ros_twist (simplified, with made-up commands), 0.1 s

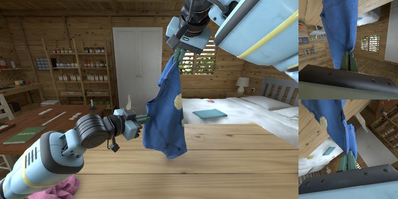R 645 -100 1340, 78 5 -62, 23 91 36, 3. L 629 12 1113, 69 -71 -18, 72 63 28, 3. Base. Head 0 18. Camera 217 0 1329, 95 0 -31, 0 -100 0

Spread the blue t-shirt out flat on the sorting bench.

right_twist: {linear: {x: 0.012, y: -0.033, z: 0.010}, angular: {x: 0.52, y: 0.15, z: -0.20}}
right_gripper: {position: 0.000}
left_twist: {linear: {x: 0.014, y: 0.083, z: 0.082}, angular: {x: 0.41, y: -0.11, z: -0.07}}
left_gripper: {position: 0.000}
cmd_vel: {linear: {x: 0.000, y: 0.000}, angular: {z: 0.00}}
head: {pan: 0.00, tilt: 0.00}
